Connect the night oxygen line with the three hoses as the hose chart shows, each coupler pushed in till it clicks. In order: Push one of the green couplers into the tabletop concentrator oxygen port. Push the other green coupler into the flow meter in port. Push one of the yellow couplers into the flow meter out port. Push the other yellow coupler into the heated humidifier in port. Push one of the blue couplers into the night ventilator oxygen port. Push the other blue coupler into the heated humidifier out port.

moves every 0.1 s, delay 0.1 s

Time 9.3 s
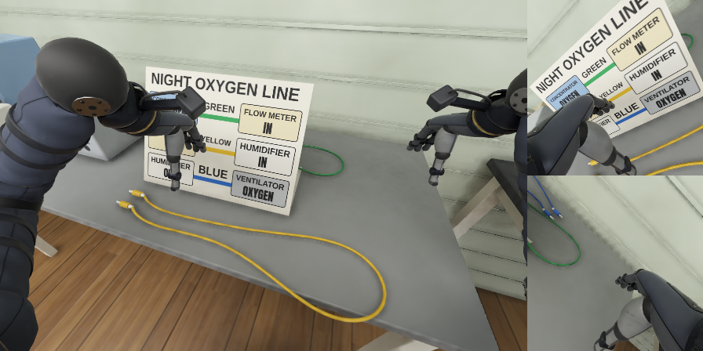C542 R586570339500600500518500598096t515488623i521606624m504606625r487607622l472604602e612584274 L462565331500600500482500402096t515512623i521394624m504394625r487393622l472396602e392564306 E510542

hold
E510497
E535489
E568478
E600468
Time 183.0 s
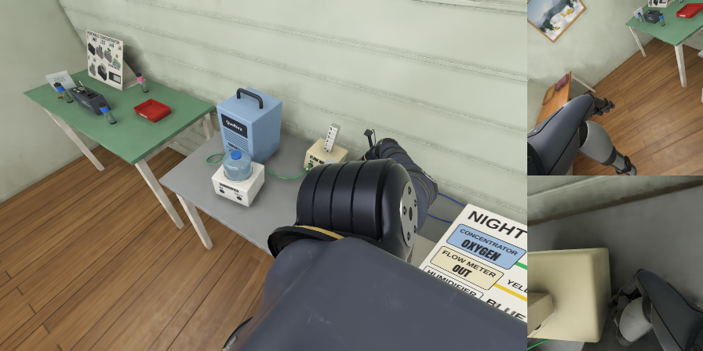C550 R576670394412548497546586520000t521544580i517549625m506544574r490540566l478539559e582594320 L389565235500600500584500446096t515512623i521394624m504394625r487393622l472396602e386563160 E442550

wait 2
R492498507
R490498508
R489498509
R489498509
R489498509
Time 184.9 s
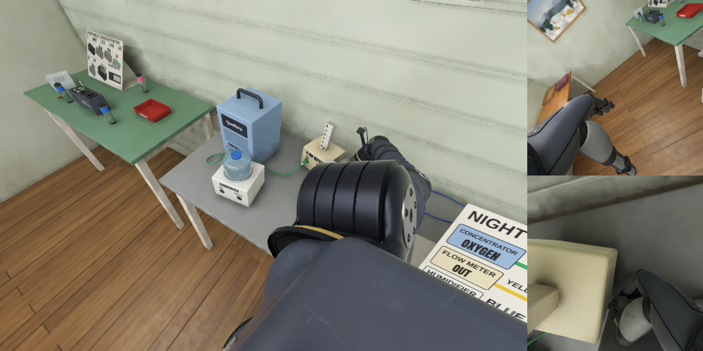C550 R570670397412547496546587520000t521544580i517547624m506544574r490540566l478539559e580595322 L389565235500600500584500446096t515512623i521394624m504394625r487393622l472396602e386563160 E442550

R491498509
R491498509
R492498509i500501500
hold
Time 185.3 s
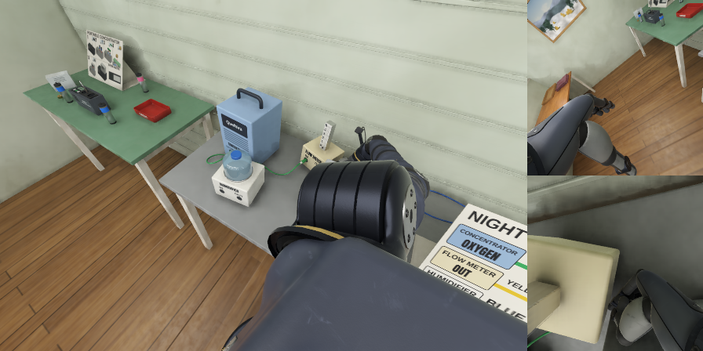C550 R568670398412548496546586520000t521544580i517546624m506544574r490540566l478539559e579595322 L389565235500600500584500446096t515512623i521394624m504394625r487393622l472396602e386563160 E442550

Ri500502500
hold
Ri499503501
R495498507
R494498508i499504501
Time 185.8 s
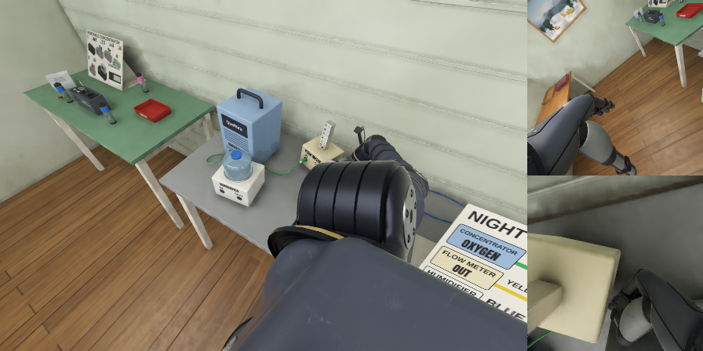C550 R568670398412547497546586520000t521544580i517547624m506544574r490540566l478539559e579595322 L389565235500600500584500446096t515512623i521394624m504394625r487393622l472396602e386563160 E442550

R493499509
R492500510i499504501
R492499511i499505501
R492499512i499506501
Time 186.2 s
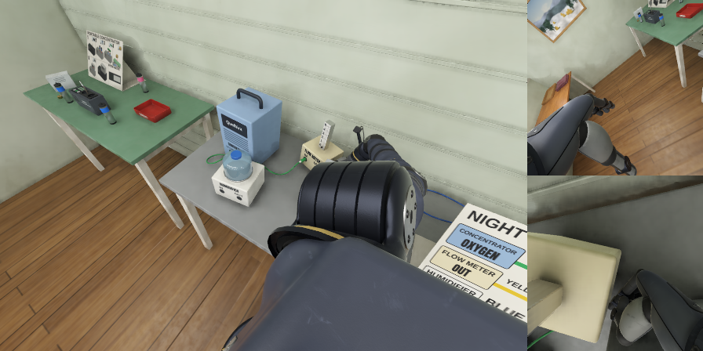C550 R567670399412548496546586520000t521544580i517547624m506544574r490540566l478539559e578595323 L389565235500600500584500446096t515512623i521394624m504394625r487393622l472396602e386563161 E442550

R492499511i499506501
Ri499507501
hold
Ri499507502
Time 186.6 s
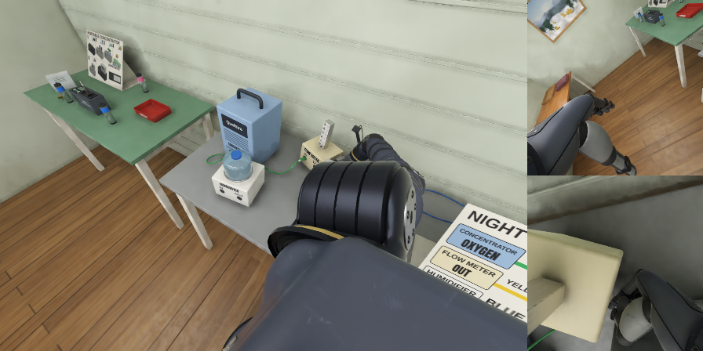C550 R566669400412547496546587520000t521544580i517548625m506544574r490540566l478539559e578595324 L389565235500600500584500446096t515512623i521394624m504394625r487393622l472396602e386563161 E442550

Ri499508502
R500498506
R507497502i499506501
R512490498i499506501
R514478495
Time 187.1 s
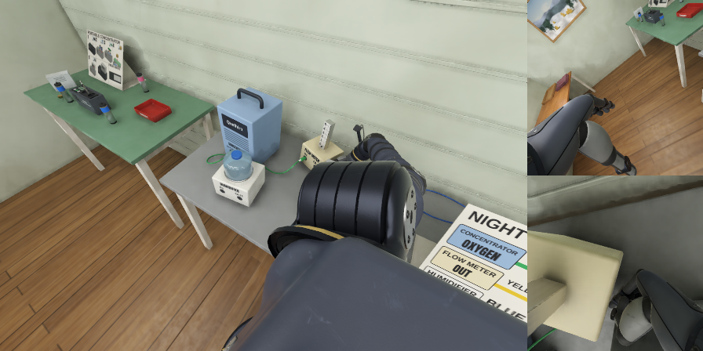C550 R568668400412547497546586521000t521544580i517551626m506544574r490540566l478539559e579595323 L389565235500600500584500446096t515512623i521394624m504394625r487393622l472396602e387563160 E442550

R512466494i500499500 L501499499
R508459495i500497499
R504459496502499497500
R501463497504496492500
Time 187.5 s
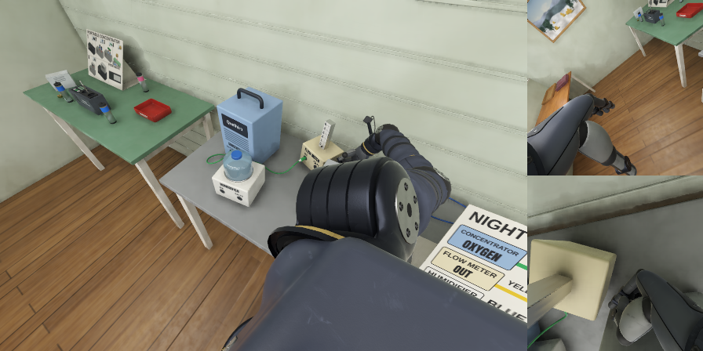C550 R572658398412547498546586521000t521544580i517550625m506544574r490540566l478539559e587590317 L389565235500600500584500446096t515512623i521394624m504394625r487393622l472396602e386563160 E442550

R500465496505494488500
R498466493506494487500
R496467490507494488500 L500500499
R496468488507494488500
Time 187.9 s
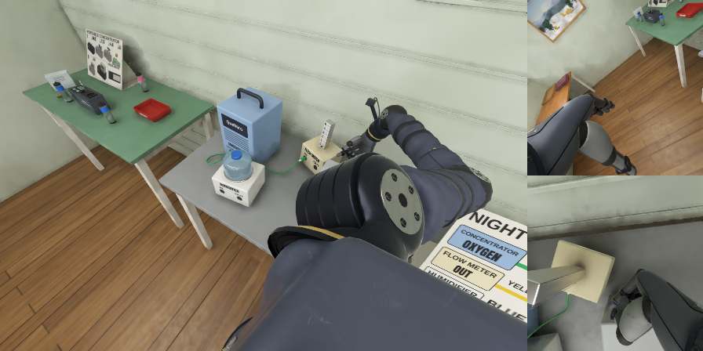C550 R573640395421562496558576531000t521544580i517548625m506544574r490540566l478539559e595581309 L389565235500600500584500446096t515512623i521394624m504394625r487393622l472396602e387563160 E442550

R496472489506494489500
R496479491504495491500
R497487494502497495500
R499495498501499498500
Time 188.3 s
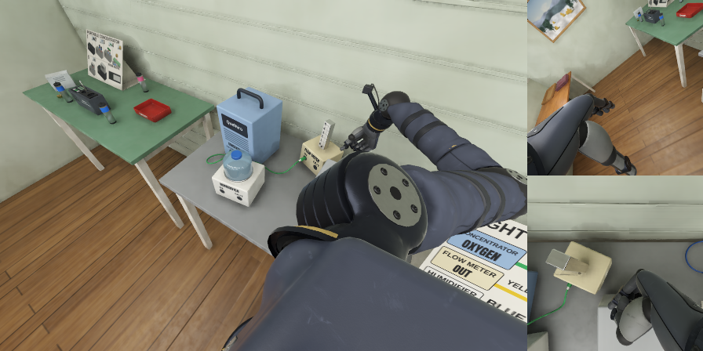C550 R572628391433574496566562542000t521544580i517548625m506544574r490540566l478539559e600574302 L389565235500600500584500446096t515512623i521394624m504394625r487393622l472396602e387563160 E442550

hold
hold
hold
hold
R500497501500500499500
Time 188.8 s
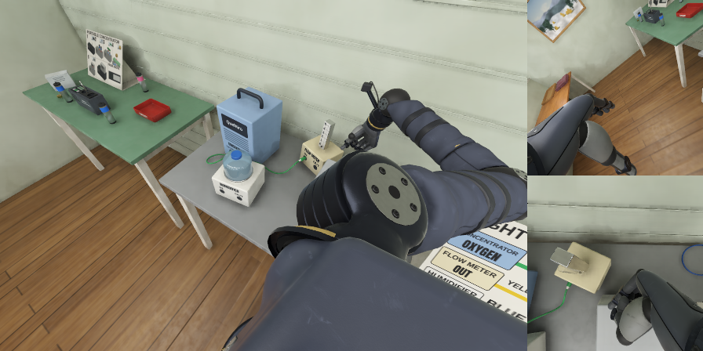C550 R572627390435576496567560543000t521544580i517548625m506544574r490540566l478539559e601573301 L389565235500600500584500446096t515512623i521394624m504394625r487393622l472396602e387563160 E442550

R500492503500499497500
R499487505501499494500
R497482508501498492500e502481510
R495477510502497490500
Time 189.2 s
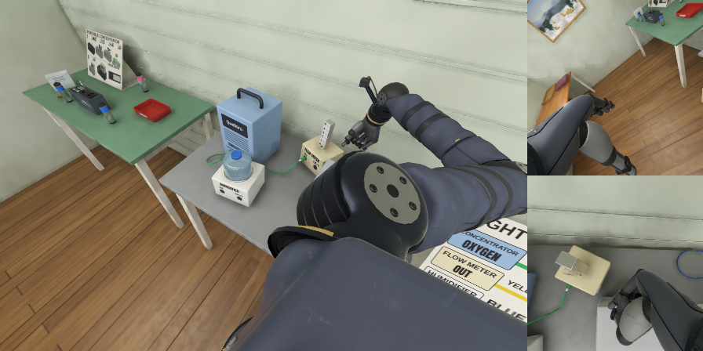C550 R572623392440580496570556544000t521544580i517548625m506544574r490540566l478539559e601571303 L389565235500600500584500446096t515512623i521394624m504394625r487393622l472396602e387563160 E442550

R492474511502497488500e499475516
R487472512502497486500
R481471514503496485500e494470525
R475472514504495484500e492468526
